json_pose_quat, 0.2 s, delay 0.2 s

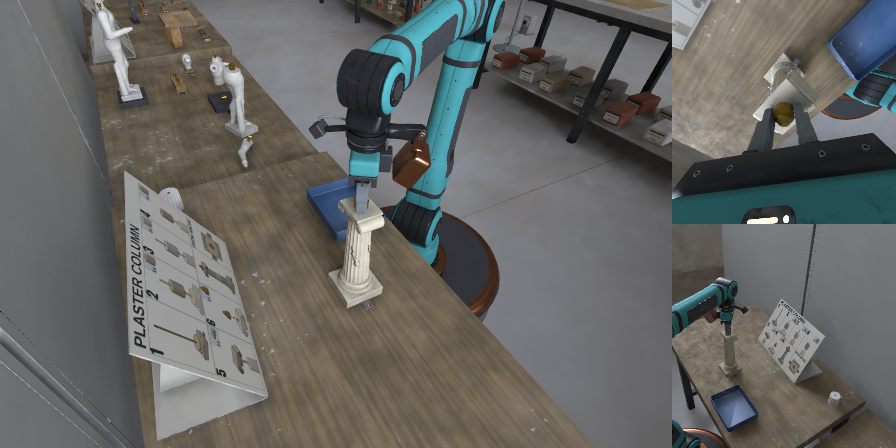R 471 93 258, 0 1 -100, -80 -61 0, 27. Camera 913 439 717, -54 -50 -68, -69 72 2
{"arm": {"position": [0.471, 0.093, 0.258], "rotation": [0.003, -0.896, 0.444, 0.001], "gripper": 0.027}}

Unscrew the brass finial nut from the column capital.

{"arm": {"position": [0.472, 0.093, 0.258], "rotation": [0.002, -0.984, 0.177, 0.000], "gripper": 0.022}}
